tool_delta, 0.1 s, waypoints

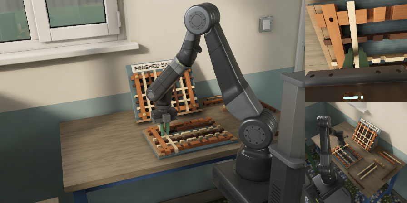R 18 656 1257, 0 100 0, 96 0 29, 11. Base. Camera 1481, -2 36 93, 100 6 0

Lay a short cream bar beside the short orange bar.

R501500499500500500507 B500500500
